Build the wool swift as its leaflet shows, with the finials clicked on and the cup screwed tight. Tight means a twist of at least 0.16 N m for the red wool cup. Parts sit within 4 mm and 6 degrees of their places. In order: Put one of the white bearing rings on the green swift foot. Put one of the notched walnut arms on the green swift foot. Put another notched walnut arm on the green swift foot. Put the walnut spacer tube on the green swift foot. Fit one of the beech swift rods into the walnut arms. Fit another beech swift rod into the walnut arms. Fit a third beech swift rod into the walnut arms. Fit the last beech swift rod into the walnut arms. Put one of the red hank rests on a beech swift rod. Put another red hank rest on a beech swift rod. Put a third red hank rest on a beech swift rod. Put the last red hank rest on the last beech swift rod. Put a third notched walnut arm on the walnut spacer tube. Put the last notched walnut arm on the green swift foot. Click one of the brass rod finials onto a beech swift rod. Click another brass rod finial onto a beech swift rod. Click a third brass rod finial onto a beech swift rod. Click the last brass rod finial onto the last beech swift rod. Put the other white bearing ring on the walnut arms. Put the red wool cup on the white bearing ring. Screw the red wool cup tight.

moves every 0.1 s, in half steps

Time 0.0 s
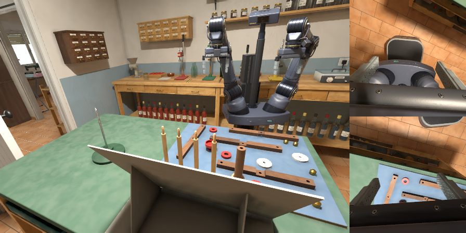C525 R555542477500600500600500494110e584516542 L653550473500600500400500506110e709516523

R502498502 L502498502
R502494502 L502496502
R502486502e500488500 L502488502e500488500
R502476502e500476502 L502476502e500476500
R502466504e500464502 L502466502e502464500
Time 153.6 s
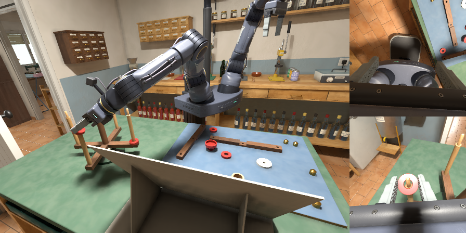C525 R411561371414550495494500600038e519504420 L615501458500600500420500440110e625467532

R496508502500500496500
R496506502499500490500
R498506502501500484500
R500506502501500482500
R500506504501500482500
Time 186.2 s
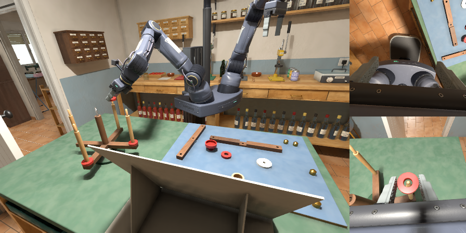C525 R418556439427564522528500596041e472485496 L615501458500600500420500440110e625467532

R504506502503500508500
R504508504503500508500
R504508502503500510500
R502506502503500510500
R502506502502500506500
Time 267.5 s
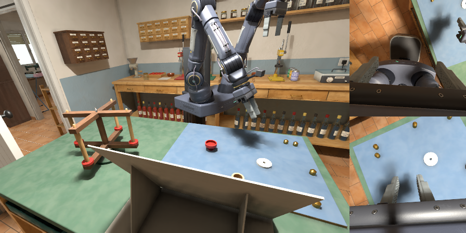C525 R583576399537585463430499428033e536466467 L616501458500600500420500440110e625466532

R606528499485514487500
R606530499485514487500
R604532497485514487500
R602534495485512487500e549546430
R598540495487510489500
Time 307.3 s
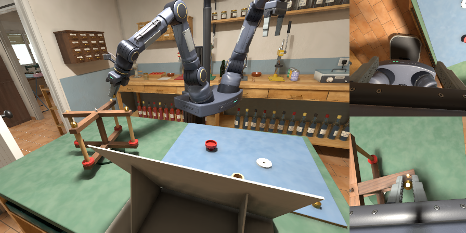C525 R420553438445582517529500596017e505468473 L615501458500600500420500440110e625466532

hold
hold
R502498502
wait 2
R502498502
hold
R502498504
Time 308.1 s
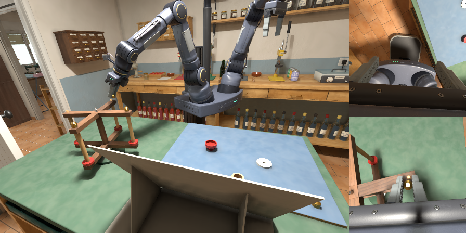C525 R420553438445582517529500596017e504468473 L615501458500600500420500440110e625466532

hold
hold
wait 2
R496500504
R492500507
R490498507
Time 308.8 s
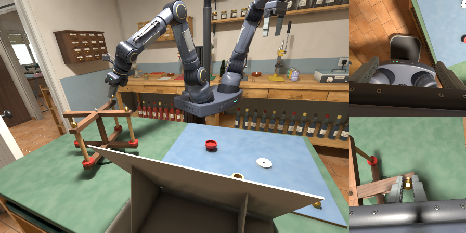C525 R419554438445582517529500596017e504468473 L615501458500600500420500440110e625466532

R490498507
R490500507
R492502507
R492502507
R494502504
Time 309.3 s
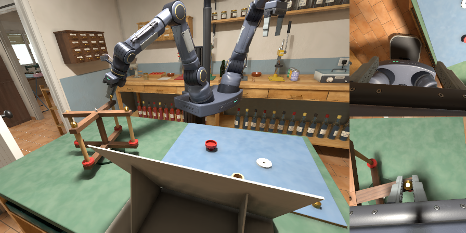C525 R416554439445582517529500596017e503469472 L615501458500600500420500440110e625466532

R498506504
R500508504500500502500
R502508504
R502510502
R500512502
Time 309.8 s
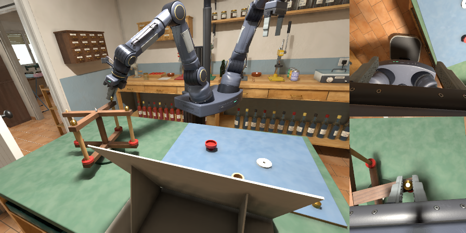C525 R416556439444581517529500596017e503469471 L615501458500600500420500440110e625466532

R500512504
R500512504
R500496502
hold
hold
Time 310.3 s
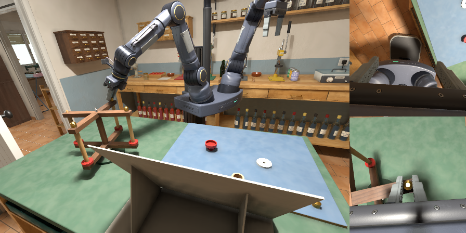C525 R416557439445582517529500596017e502469470 L615501458500600500420500440110e625466532

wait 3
R500496504
R500496504500500500515
R500496504500500500514
hold
hold
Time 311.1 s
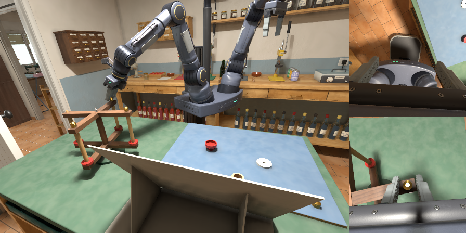C525 R416557439445582517529500596031e503469471 L615501458500600500420500440110e625466532

R500498502
hold
R502496502
R510486499
R520474497
R531474490
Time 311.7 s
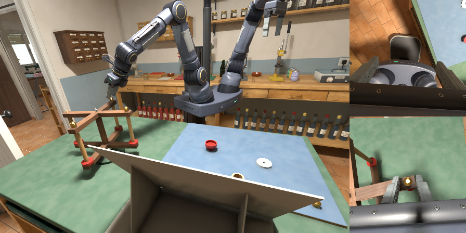C525 R419554438445582517529500596031e504468472 L615501458500600500420500440110e625466532

R545480479500498500500
R564490464500494500500
R579496452500490500505
R589502448500482502500
R589510448500478502500
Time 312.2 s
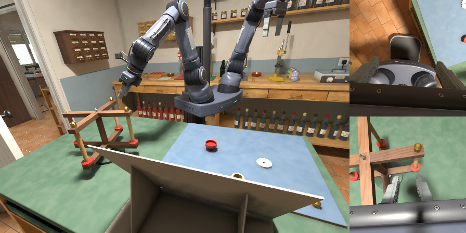C525 R439553426442581511518500598031e508466478 L615501458500600500420500440110e625466532

R588514444500472502500
R586514440500468502505
R588514438500468502497
R590516438500468502500
R588518438500468502500
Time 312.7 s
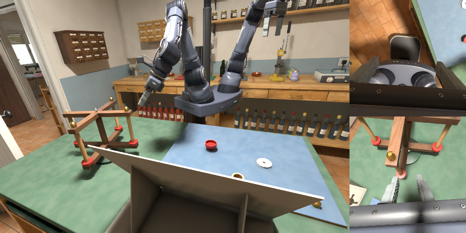C525 R463557409439579494489499599033e507466478 L615501458500600500420500440110e625466532

R590520438498466502500
R590520436498466502500
R588518438498468502500
R590520440498466502500
R590522442498466502500
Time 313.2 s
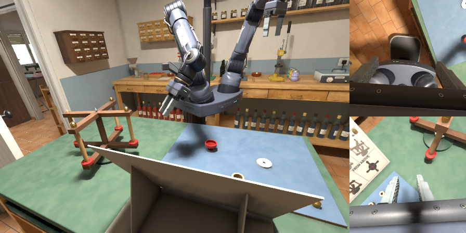C525 R488563390443578474458499591033e505469468 L615501458500600500420500440110e625466532

R590522444498468502500
R590522444498468502500e498524444
R592524440498466502500
R590526440498468502500
R596528441496466502500
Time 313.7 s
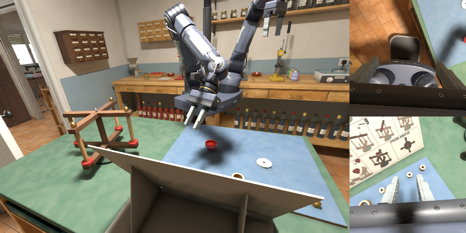C525 R513570373451576457432499574033e506476451 L615501458500600500420500440110e625466532

R594530443496466502500
R592530446496466500500
R594530445498466500500
R594528445498466500500e524542444
R594528445496466502500e524544446
